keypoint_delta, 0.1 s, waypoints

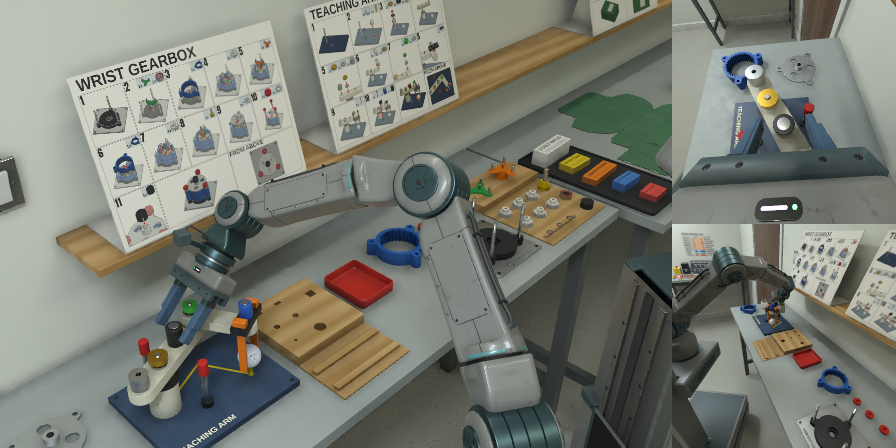R -278 842 999, -50 71 -50, -71 0 70, 60. Base. Camera 989, 0 54 84, 100 0 0

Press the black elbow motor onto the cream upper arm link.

R501478497499501500499501501 B500500500
